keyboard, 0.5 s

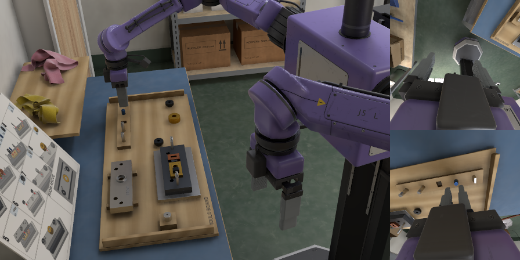R -268 761 1282, 1 100 -1, -13 1 99, 19. L 107 568 594, 0 100 0, -35 0 94, 94. Base. Camera 837, -3 57 82, 100 5 0

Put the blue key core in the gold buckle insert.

R> a1 f8
